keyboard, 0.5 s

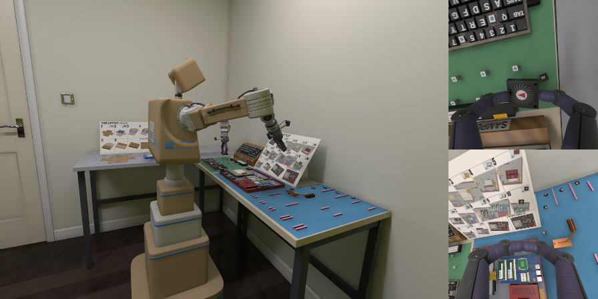R 308 187 1043, 49 77 41, 27 32 -91, 0, tips 0 -6 129, 0 4 129. L 14 349 1655, 3 100 -5, -29 5 96, 43, tips 0 31 130, 0 -29 132. Base. Camera 400, 1 19 98, 100 -4 0

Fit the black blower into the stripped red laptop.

L> d4 w23 k1 q21 j1 x15
